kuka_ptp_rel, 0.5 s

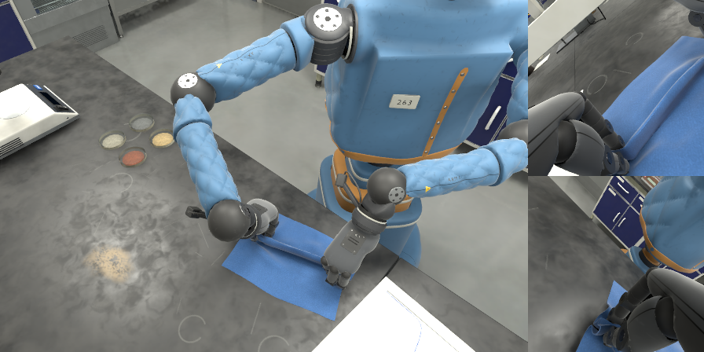R joints 76 68 -77 89 111 -103 -125, 407 -421 17, 0 0 -100, -84 54 0, 0, tips 16 39 124, 24 51 125, 6 50 125, -13 48 121. L joints 82 -20 -88 59 46 -60 45, 511 -262 17, 0 -1 -100, -74 67 -1, 0, tips 15 -36 125, 24 -48 124, 6 -49 125, -13 -47 121. Torso joints 263. Camera 870 -415 738, -66 2 -75, 4 100 -1

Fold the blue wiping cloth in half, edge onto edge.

R: PTP_REL {A1 1.23, A2 1.23, A3 1.18, A4 2.10, A5 0.52, A6 -1.15, A7 1.01}
L: PTP_REL {A1 1.25, A2 1.31, A3 0.69, A4 3.99, A5 -2.23, A6 -1.57, A7 3.18}
L: SET_thumb({thumb_x 0.3, thumb_y -1.0, thumb_z -1.2})
